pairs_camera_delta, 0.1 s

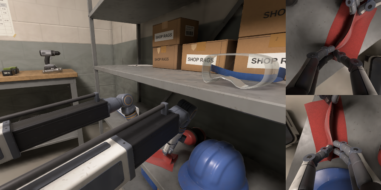R 112 262 652, -20 84 50, 59 -30 75, 0, tips 0 -10 147, 12 7 148, -12 6 148. L 6 242 727, 38 89 27, -19 36 -91, 0, tips 0 8 147, 12 -4 148, -12 -5 148. Camera 1018, -1 -97 -26

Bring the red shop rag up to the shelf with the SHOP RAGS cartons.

R: position x=+0 y=-1 z=+0 rotation rx=+1.1 ry=+0.2 rz=-0.7 thumb thumb_x=+0 thumb_y=+14 thumb_z=-6 index index_x=+0 index_y=-11 index_z=-5 middle middle_x=+0 middle_y=-12 middle_z=-5 | L: position x=+0 y=-2 z=+0 rotation rx=+1.0 ry=+1.8 rz=+0.0 grip=+1 thumb thumb_x=+0 thumb_y=-15 thumb_z=-7 index index_x=+0 index_y=+13 index_z=-6 middle middle_x=+0 middle_y=+11 middle_z=-5
